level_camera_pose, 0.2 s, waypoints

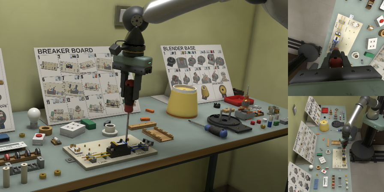R -17 299 1081, 0 100 1, -87 0 49, 31. Camera 500, 2 27 96, 100 -9 0
R496575520500600501413500549031

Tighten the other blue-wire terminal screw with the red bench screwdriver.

R496575520500600501401500512000
